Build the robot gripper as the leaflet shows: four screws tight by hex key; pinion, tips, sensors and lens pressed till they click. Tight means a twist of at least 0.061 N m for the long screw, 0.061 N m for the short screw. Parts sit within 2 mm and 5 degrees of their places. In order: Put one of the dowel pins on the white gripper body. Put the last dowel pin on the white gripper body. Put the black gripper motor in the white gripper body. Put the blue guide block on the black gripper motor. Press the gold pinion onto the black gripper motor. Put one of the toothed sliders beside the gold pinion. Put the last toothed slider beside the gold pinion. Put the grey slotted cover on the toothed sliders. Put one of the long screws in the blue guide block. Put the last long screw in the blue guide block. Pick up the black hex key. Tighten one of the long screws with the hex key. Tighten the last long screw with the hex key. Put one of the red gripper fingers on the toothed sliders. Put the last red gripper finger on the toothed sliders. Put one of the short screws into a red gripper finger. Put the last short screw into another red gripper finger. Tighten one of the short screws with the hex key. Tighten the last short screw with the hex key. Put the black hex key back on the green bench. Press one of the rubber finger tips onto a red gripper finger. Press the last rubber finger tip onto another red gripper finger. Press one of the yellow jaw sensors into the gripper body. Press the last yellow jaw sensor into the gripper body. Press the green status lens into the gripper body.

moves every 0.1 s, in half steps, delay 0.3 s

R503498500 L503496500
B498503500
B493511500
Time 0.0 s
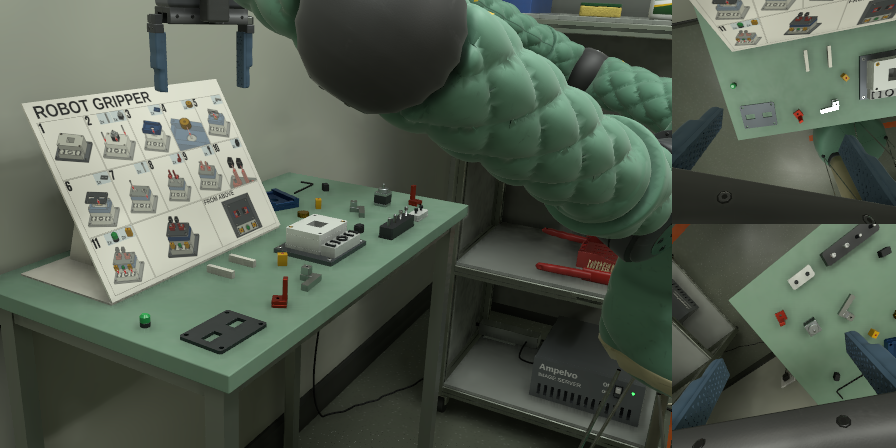C520 R548554597500600500420500440110e650542656 L455537482500600500580500560110e508510370

B486521500
B480530500
L502498491 B475538500
B471543500
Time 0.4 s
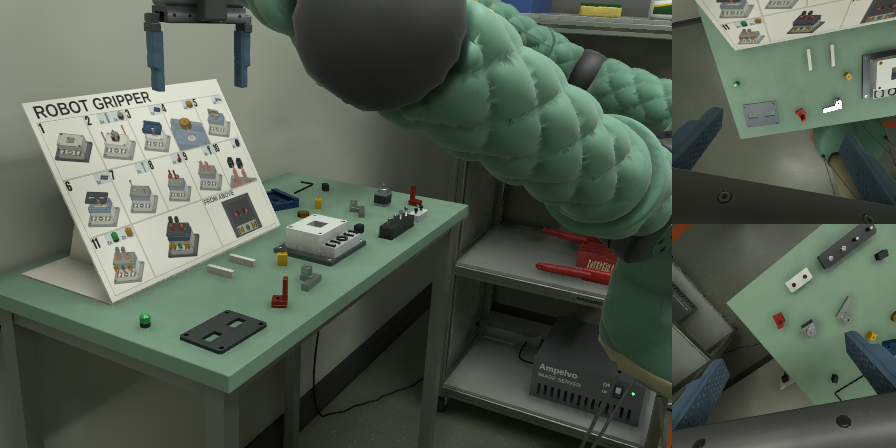C520 R545554590500600500420500440110e647542651 L453537475500600500580500560110e506510364

B469546500
B470545501
B472542501
B476536500
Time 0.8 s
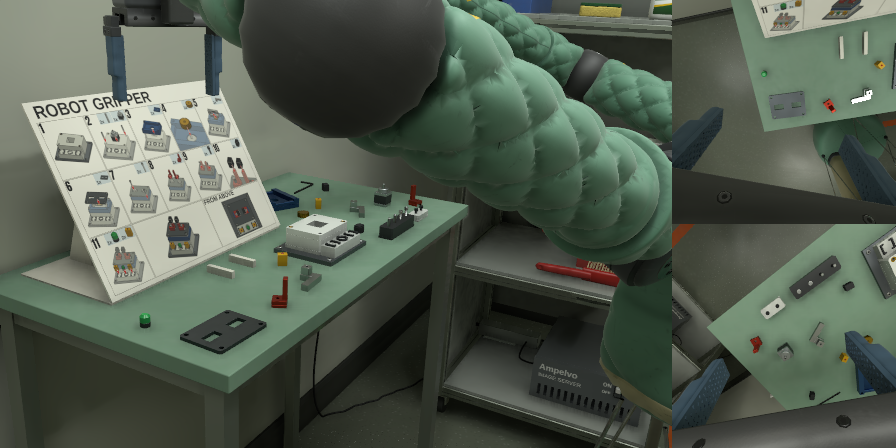C520 R538554568500600500420500439110e641542631 L445537453500600500580500560110e499510344

B481529500
B487519501
B495508501
hold
